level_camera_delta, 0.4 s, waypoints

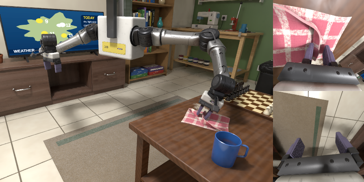R -510 308 1095, 0 100 0, -84 0 54, 94. L 338 410 765, -29 95 15, -84 -33 43, 30. Camera 437, 2 37 93, 100 -4 0

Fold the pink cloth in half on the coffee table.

R500500500500500500500 L502501499501500500470
